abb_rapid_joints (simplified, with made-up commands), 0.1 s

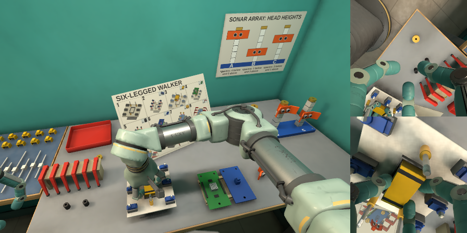R joints 79 12 -91 109 -148 116 150, 431 4 72, 15 -5 -99, 3 100 -4, 35, tips 0 -33 147, 18 12 144, -19 12 144. L joints 80 63 -58 133 -132 141 86, 344 294 225, 0 0 -100, 36 93 0, 28, tips 0 23 147, 19 -11 147, -19 -11 147. Torso joints 356. Base. Head -13 38. Camera 108 -18 603, 77 -18 -62, -23 -97 0
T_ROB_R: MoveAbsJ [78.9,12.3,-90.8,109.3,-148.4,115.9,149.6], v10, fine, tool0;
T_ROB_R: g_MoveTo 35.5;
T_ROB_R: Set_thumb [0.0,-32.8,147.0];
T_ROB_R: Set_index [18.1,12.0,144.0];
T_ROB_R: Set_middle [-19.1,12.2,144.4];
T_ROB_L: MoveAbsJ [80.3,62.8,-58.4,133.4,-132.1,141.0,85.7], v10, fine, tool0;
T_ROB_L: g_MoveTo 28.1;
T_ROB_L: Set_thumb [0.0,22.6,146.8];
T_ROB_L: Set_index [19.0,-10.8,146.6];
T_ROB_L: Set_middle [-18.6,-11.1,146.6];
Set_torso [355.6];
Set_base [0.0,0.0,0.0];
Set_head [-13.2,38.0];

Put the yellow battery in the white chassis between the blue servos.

T_ROB_R: MoveAbsJ [78.7,12.5,-90.9,109.2,-148.4,115.6,149.5], v20, fine, tool0;
T_ROB_R: g_MoveTo 33.0;
T_ROB_R: Set_thumb [0.0,-31.9,146.4];
T_ROB_R: Set_index [18.6,11.5,144.0];
T_ROB_R: Set_middle [-19.6,11.7,144.4];
T_ROB_L: MoveAbsJ [80.3,62.8,-58.5,133.3,-132.1,141.0,85.6], v10, fine, tool0;
T_ROB_L: g_MoveTo 27.8;
T_ROB_L: Set_thumb [0.0,23.1,147.0];
T_ROB_L: Set_index [18.8,-11.5,146.3];
T_ROB_L: Set_middle [-18.8,-11.1,146.5];
Set_base [0.2,0.1,0.0];
Set_head [-13.3,38.0];
